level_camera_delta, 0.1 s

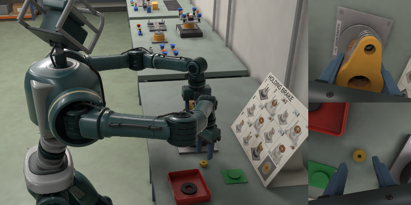R 178 818 1168, 0 100 0, -62 0 79, 47. L 160 744 1343, 0 100 0, 100 0 10, 58. Base. Camera 883, -1 46 89, 100 1 0

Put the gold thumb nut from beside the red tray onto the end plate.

R499509499 L500507500500500500490 B500500500
